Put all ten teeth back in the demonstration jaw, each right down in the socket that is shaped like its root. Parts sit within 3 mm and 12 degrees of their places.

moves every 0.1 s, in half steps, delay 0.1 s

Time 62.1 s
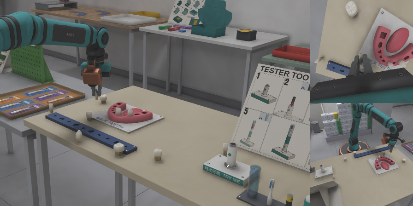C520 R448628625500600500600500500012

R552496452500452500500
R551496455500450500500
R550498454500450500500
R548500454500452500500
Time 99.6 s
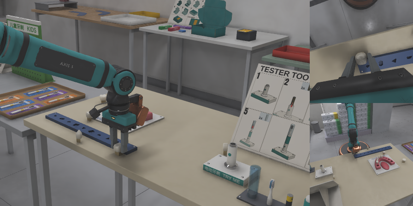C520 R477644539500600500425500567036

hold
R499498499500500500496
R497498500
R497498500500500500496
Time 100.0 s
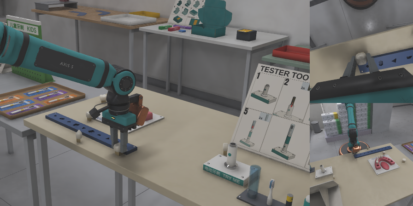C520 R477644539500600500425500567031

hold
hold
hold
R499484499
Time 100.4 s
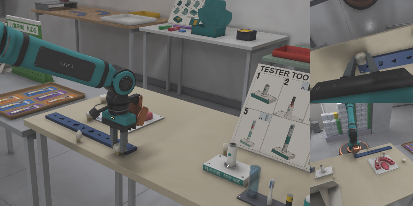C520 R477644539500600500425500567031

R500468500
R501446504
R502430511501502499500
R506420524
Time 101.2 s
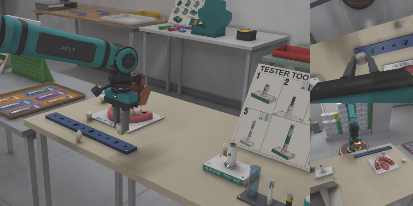C520 R479627547501600500427501568031

R524486593500506500500
R523492594501506501500
R521496594501506501500
R522500593501506501500
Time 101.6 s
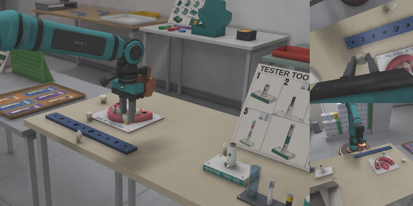C520 R483625562500600500429500571031

R520500593501506499500
R521500596501506499500
R522500596501506499500
R521500600500506500500
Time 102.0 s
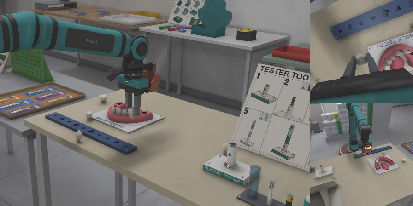C520 R487625577500600500432500573031

R522498600500506500500
R522496598500506500500
R522494592500506500500
R523494589503506500500
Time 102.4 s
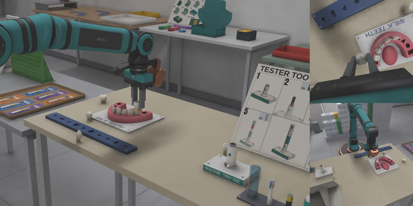C520 R490626593500600499434501575031

R523496586503506500500
R520504575
R517514561500504500500
R511524540
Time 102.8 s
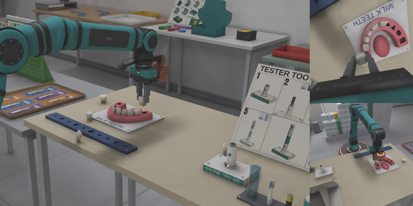C520 R494626607500600500436500577031

R507530524
R504530508
R502526501
R500516497
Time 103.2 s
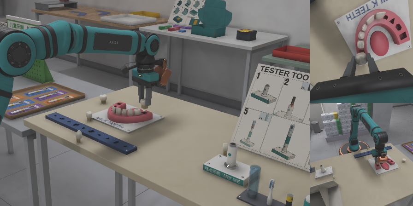C520 R495631611500600499437500578031

hold
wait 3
R498496499
hold
R497498500
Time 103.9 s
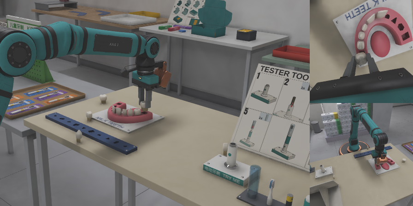C520 R495633611500600500437500578031

R499500502501498498500
R499504502
R500506500
R498506499
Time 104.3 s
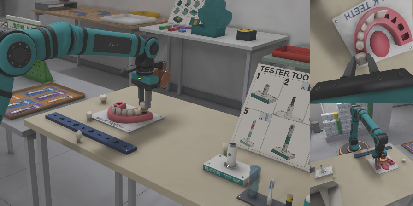C520 R495633612501600500437501577031

R500506497
R500506497
R500506497
R500504497
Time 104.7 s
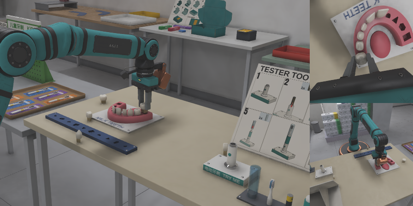C520 R495635612501600500436501577031

R498504499
R498504499
R498504499
R500506497
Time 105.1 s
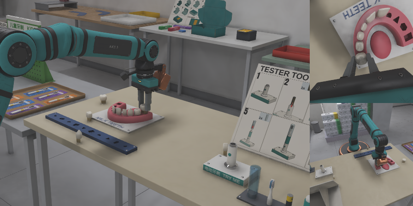C520 R495636612501600500436501577031

R500506497
R500506497
R498506496
R500506497
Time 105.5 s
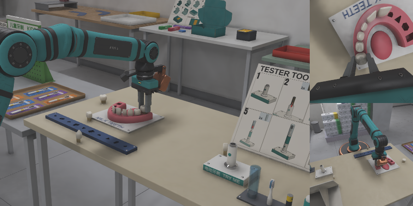C520 R495637612501600500436501577031

R500506497
R501506498
hold
R500502497
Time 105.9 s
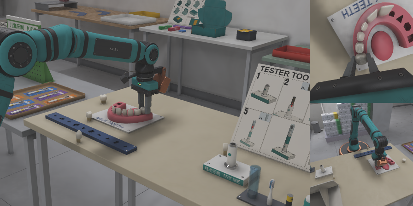C520 R495639612501600500436501577031

hold
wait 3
R498498499
R498496499500500500514
R498496499500500500509
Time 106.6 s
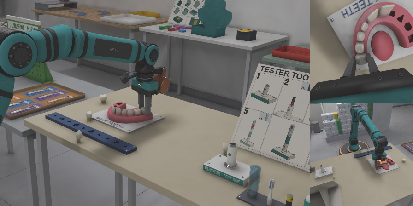C520 R495639612501600500437500577031

hold
R500496497
hold
R500486497
R501476496
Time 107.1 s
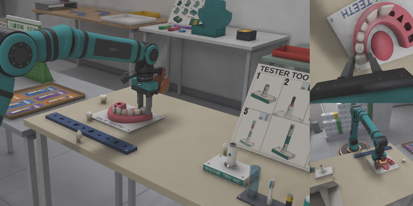C520 R495639612501600500437501577040

R500460497
R500450497
R498450499
R498456499
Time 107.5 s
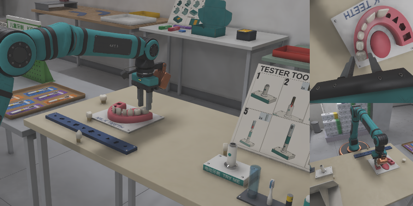C520 R495633612501600500437501577040

R500470497
R500484497
hold
hold
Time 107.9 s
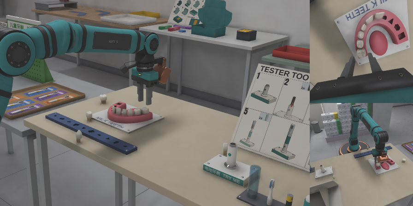C520 R495629612501600500437501577040

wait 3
R500496497
hold
hold
R508494491
R517494480500504500500
R535492464500508500500
R550490448500514500503
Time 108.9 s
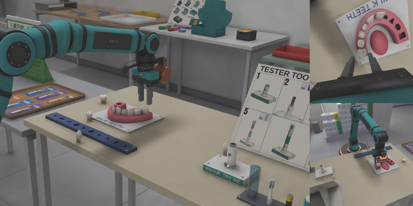C520 R496629611501600500437501577040

R569490429502518501500
R581492414500522500496
R591496405500522500500
R595498402500524500500
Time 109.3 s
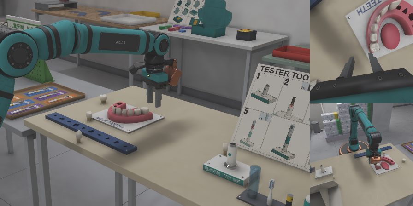C520 R506628601500600500444500583041

R597498403500524500495
R597496402500524500500
R593494403500524500500
R593496403500524500500
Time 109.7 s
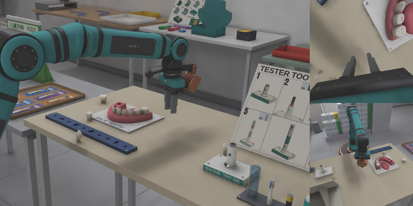C520 R521628586500600500456500590034

R593496406498524499500
R595496407498524499500
R595496407498524499503
R593498405500524500500
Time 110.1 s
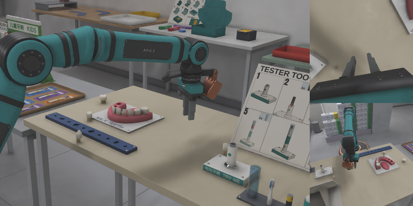C520 R537627571500600500468500595034

R593498407500524500500
R592502408500524500496
R585506415498522500500
R574510421498518500500
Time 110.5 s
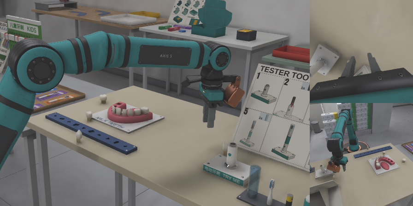C520 R552628556499600501481499598037

R556520440498514498506
R539532461500510498500
R520542480
R507552491
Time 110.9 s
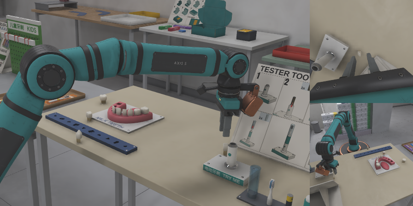C520 R563631545499600500490500600033

R500554498
R498552500
R498542500
R498530500
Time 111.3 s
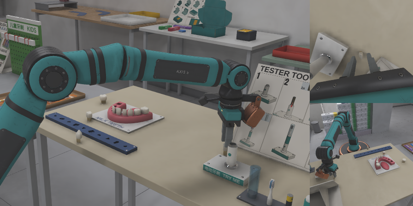C520 R564639544500600500491500600033

R498516500
hold
hold
hold
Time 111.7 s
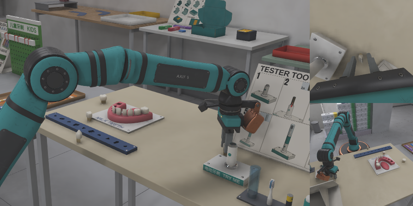C520 R564644544500600500491500600033

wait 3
R496498502
R496498504
hold
R498496502
hold
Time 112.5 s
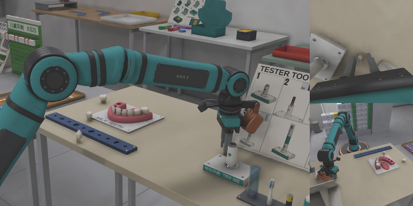C520 R564644545500600500491500600033

hold
R498496496500504500496
R499494494500508500500
R501494494500510500500
hold
